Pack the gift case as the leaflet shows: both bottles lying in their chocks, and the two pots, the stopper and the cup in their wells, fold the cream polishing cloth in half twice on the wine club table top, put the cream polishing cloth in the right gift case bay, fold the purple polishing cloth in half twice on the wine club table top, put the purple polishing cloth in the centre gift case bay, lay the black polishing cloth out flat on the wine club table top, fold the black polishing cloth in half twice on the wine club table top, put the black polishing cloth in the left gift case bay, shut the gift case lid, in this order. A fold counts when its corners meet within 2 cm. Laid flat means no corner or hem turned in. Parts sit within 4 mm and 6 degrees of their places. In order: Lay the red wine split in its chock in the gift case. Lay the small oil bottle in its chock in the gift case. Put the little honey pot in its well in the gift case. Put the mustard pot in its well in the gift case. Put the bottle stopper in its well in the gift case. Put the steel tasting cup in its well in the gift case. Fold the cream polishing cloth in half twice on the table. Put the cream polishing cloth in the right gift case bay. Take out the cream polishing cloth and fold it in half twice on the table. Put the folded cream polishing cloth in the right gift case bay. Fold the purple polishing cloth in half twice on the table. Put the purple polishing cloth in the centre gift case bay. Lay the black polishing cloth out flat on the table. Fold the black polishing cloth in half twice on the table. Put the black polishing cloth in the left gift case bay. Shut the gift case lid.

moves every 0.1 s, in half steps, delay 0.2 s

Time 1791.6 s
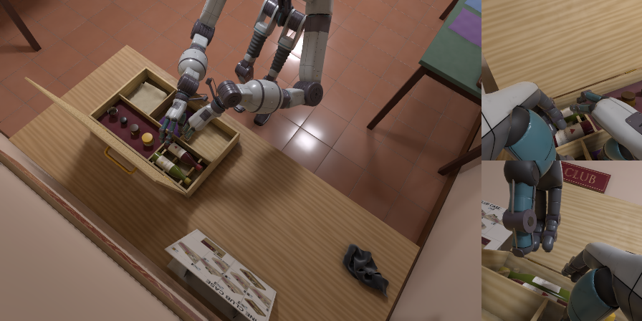C566 R447827419488574434460436435117t521489651i530626655m505626655e471830584 L469807420467594508559514580045t522474654i530409654m506409655e602805473

R499502496t500498499
R498502494
R497502492
R496502491
R496502491
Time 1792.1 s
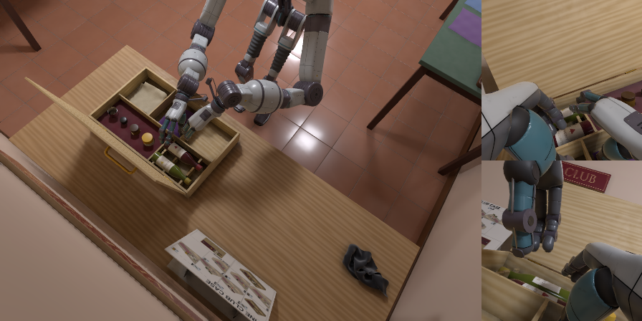C566 R447827419488574434460436435119t521487650i530626655m505626655e471830583 L469807420467594508559514580045t522474654i530409654m506409655e602805473

R497500492
R497502492t499500500
R497502492
R496500491
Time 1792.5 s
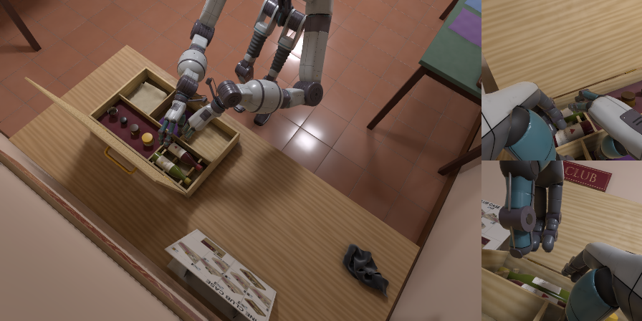C566 R446827417488574434459436435119t521486650i530626655m505626655e471829582 L469807420467594508559514580045t522474654i530409654m506409655e602805473

R497502492
R497502492
hold
hold
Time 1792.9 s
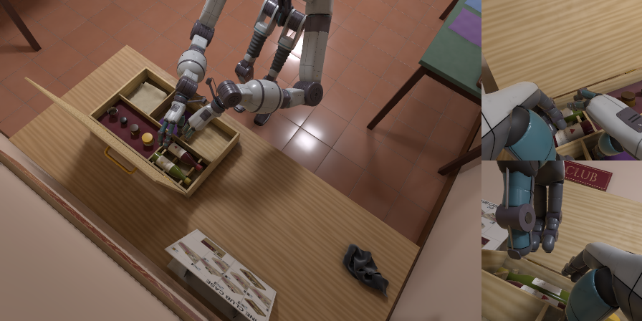C566 R446827416488574434459436435119t521486650i530626655m505626655e471828580 L469807420467594508559514580045t522474654i530409654m506409655e602805473

hold
hold
hold
hold
hold
Rt501500500
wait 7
R499500498
R498500497
hold
R499500498
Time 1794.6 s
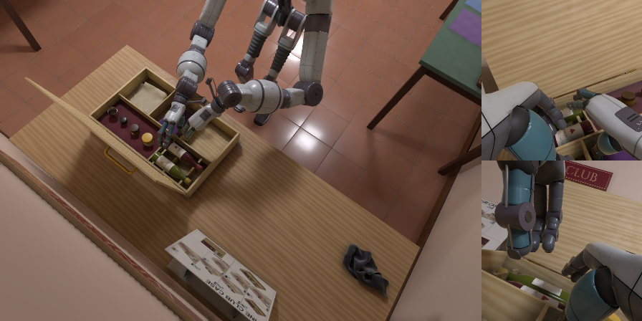C566 R445827415488574434460436435119t521486649i530626655m505626655e471828580 L469807420467594508559514580045t522474654i530409654m506409655e602805473

R499498498
hold
R499498498
Rt500503503
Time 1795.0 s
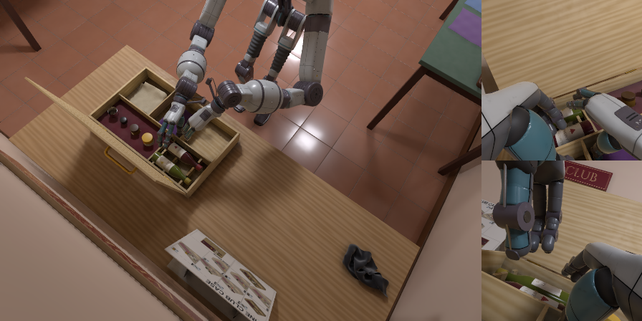C566 R445827415488574434460436435119t521486649i530626655m505626655e471828580 L469807420467594508559514580045t522474654i530409654m506409655e602805473

Rt500504504
R500498500t500504503
hold
hold
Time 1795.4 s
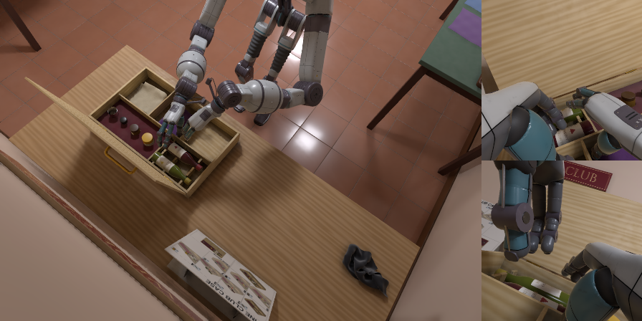C566 R445826414488574434460435435116t522490653i530626655m505626655e471828580 L469807420467594508559514580045t522474654i530409654m506409655e602805473

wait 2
R501494502
R502488503
R502480506502498499500
R503478508
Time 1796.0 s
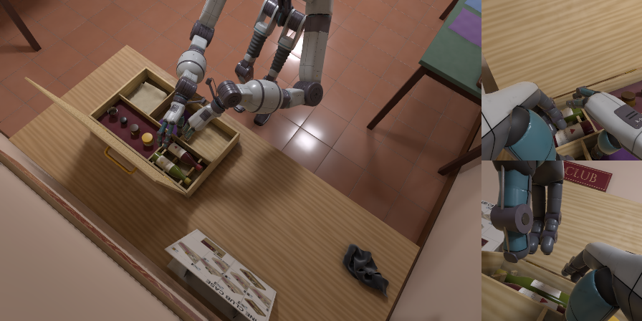C566 R445826415488574434460435435115t522490653i530626655m505626655e470828580 L469807420467594508559514580045t522474654i530409654m506409655e602805473

R498480514
R495488518
R492490520
R493492522
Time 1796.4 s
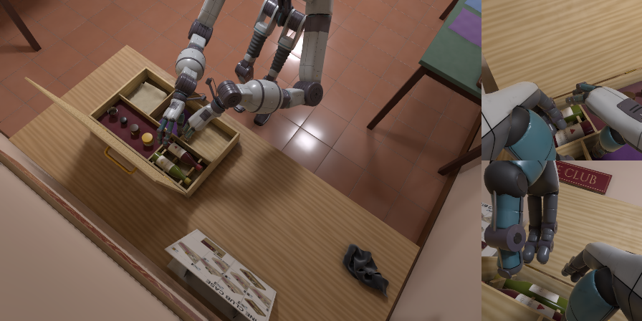C566 R445822416489575434460436434115t522490653i530626655m505626655e468827581 L469807420467594508559514580045t522474654i530409654m506409655e602805473

R492492523
R491490521
R492492516
R495494511
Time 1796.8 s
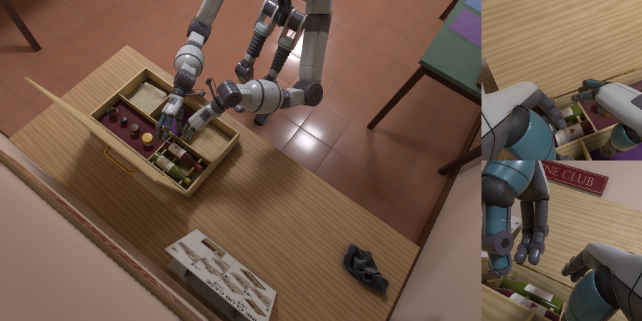C566 R444820421488575434460436434115t522490653i530626655m505626655e466828585 L469807420467594508559514580045t522474654i530409654m506409655e602805473

R496498505
hold
hold
hold
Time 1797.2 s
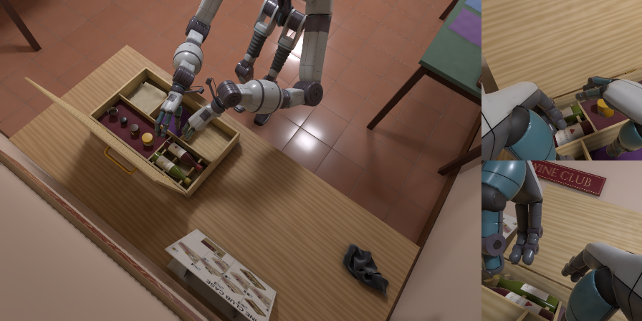C566 R443819423489575434460436434115t522490653i530626655m505626655e464828587 L469807420467594508559514580045t522474654i530409654m506409655e602805473

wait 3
R501502494
R500504490
R500508483
R498510480
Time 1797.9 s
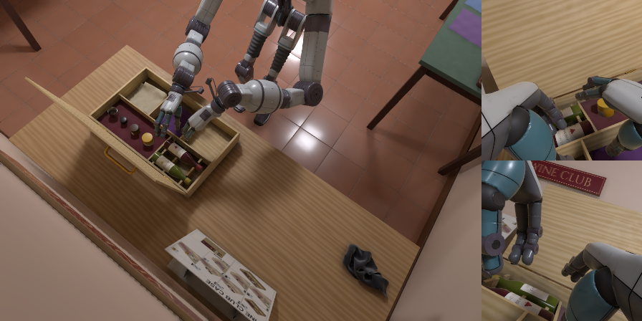C566 R443819423489575434460436434115t522490653i530626655m505626655e464828586 L469807420467594508559514580045t522474654i530409654m506409655e602805473

R498510480
R497512482498502501500
R501518487
R503520490
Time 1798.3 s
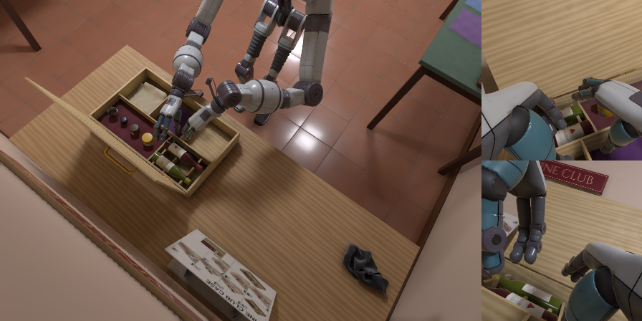C566 R442821419489575434460436434115t522490653i530626655m505626655e465827583 L469807420467594508559514580045t522474654i530409654m506409655e602805473

R501516494
R500512497
hold
hold
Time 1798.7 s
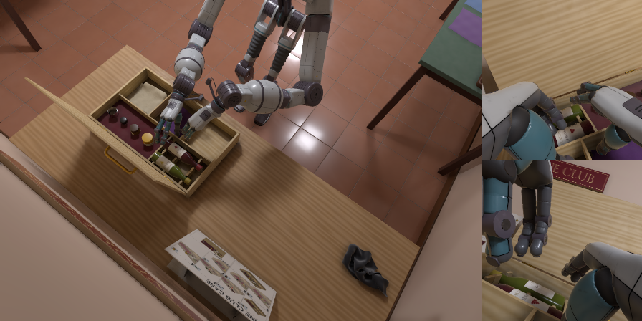C566 R442824417488574434460435435115t522490653i530626655m505626655e468828581 L469807420467594508559514580045t522474654i530409654m506409655e602805473

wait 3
R500504500
R500508500
R500512500
R500510500
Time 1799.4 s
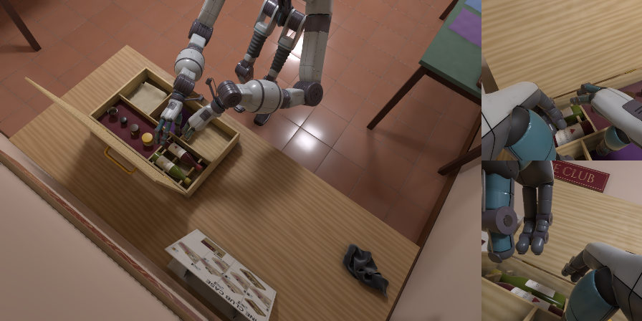C566 R442825417488574434460435435115t522490653i530626655m505626655e469828582 L469807420467594508559514580045t522474654i530409654m506409655e602805473

R500508500
hold
hold
hold
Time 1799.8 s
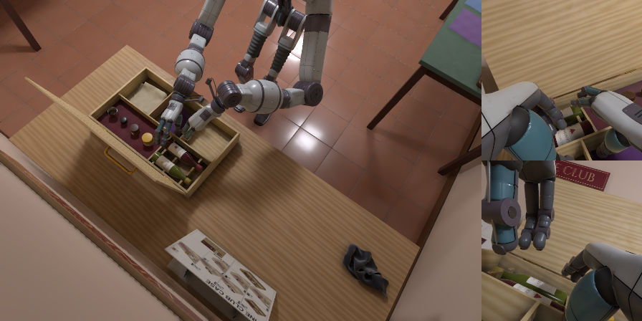C566 R442827417488574434460436435115t522491653i530626655m505626655e469828582 L469807420467594508559514580045t522474654i530409654m506409655e602805473

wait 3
Rt499498500
R499502498500500500500
Rt499498499
hold
R500502500t499498499
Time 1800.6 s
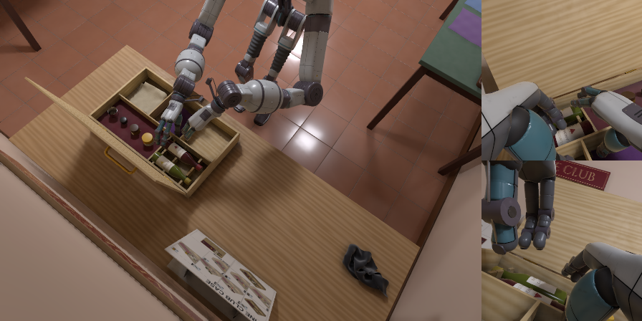C566 R442827417488574434459436435114t522491653i530626655m505626655e469828582 L469807420467594508559514580045t522474654i530409654m506409655e602805473

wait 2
R500502500
R502502499t499498499
R503502498t499498498
R507502495t499495498
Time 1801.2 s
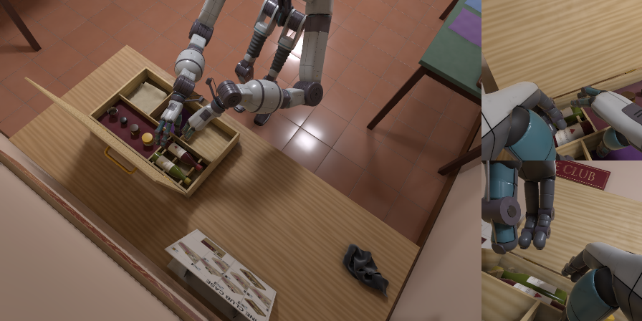C566 R442827417488574434459436435114t521491653i530626655m505626655e469828582 L469807420467594508559514580045t522474654i530409654m506409655e602805473

R507502495t500494497
R507502495
R505502497t501497498
R505502497t501498499
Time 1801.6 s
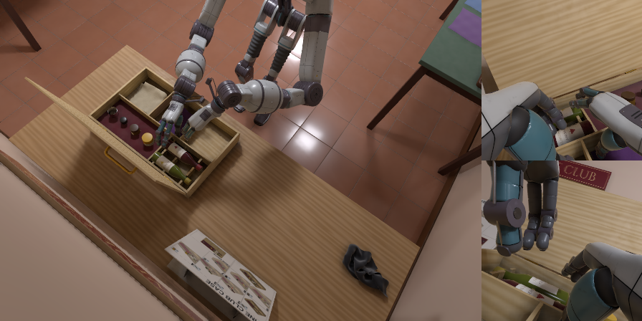C566 R443827416488574434460436435117t520488651i530626655m505626655e470828581 L469807420467594508559514580045t522474654i530409654m506409655e602805473

R502502496t501498500
Rt501498500
Rt502498500
hold
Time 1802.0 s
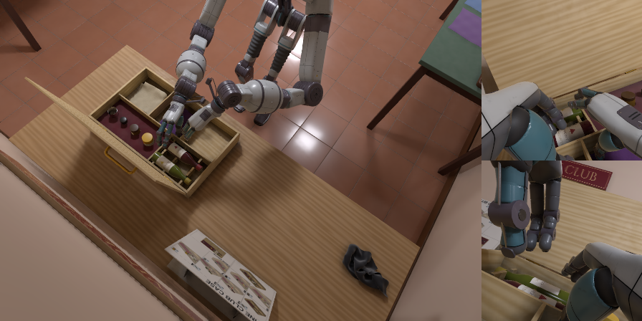C566 R444827415488575434460436435119t520486650i530626655m505626655e471828580 L469807420467594508559514580045t522474654i530409654m506409655e602805473

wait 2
R499496498
R499490498
R498482497498500501500
R497478500t500502502
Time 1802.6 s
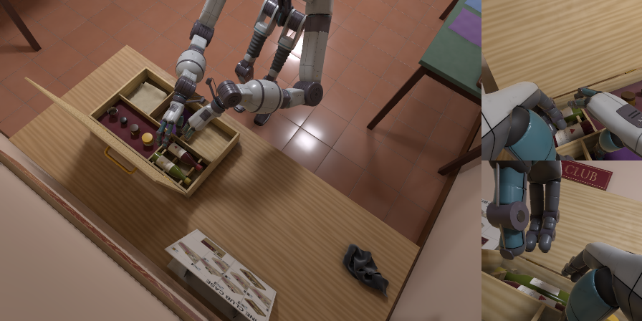C566 R444826415488575435460436434119t521485650i530626655m505626655e470828580 L469807420467594508559514580045t522474654i530409654m506409655e602805473

R494480509t499504503
R494486519
R495490523t500503501
R495490523
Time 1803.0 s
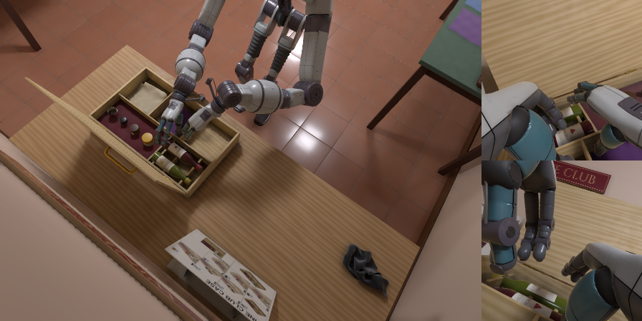C566 R443822416488574434460436435117t522488653i530626655m505626655e469827580 L469807420467594508559514580045t522474654i530409654m506409655e602805473

R495492523
R495492523
R497492520
R498494511
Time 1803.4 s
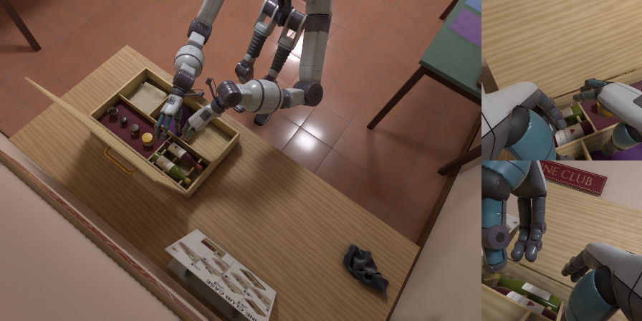C566 R442820421488574434460435435115t522490653i530626655m505626655e467828584 L469807420467594508559514580045t522474654i530409654m506409655e602805473

hold
hold
R500502500
hold
hold
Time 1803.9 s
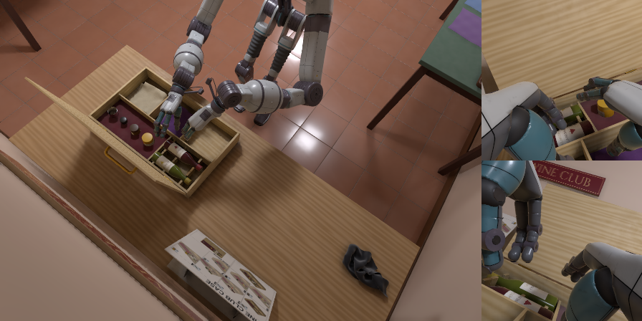C566 R442819423488574434460436435115t522491653i530626655m505626655e466829587 L469807420467594508559514580045t522474654i530409654m506409655e602805473

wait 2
R504502499500498497500t500499500
R510502498m501501500
R517502496501496494500
R521504495500496493500t500499500i499501500
